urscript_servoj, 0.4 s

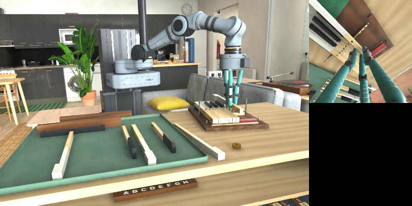R joints -20 -5 58 48 -26 88 21, 657 264 91, 0 0 -100, 37 93 0, 20. Torso joints 720. Base. Camera 1389 -418 303, -89 40 -21, 42 91 -4
servoj([-0.3474, -0.0897, 1.0187, 0.8376, -0.4451, 1.5280, 0.3666])
rq_move(215)
set_torso([0.720])
set_base([0.000, 0.000, 0.0000])

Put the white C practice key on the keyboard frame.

servoj([-0.3475, -0.0890, 1.0280, 0.8360, -0.4408, 1.5182, 0.3695])
rq_move(234)
